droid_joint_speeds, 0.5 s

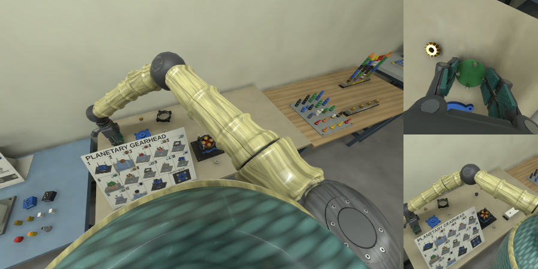R joints 95 -11 49 63 -62 -56 -28, 783 256 32, 0 0 -100, 100 4 0, 56. Torso joints 798. Base. Head -21 53. Camera 119 -27 787, 55 -22 -80, -37 -93 0

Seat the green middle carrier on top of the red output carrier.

[0.04, 0.02, 0.01, 0.04, 0.01, -0.01, 0.01, 0.58, 0.002, 0.000, 0.000, 0.000, 0.00, 0.00]
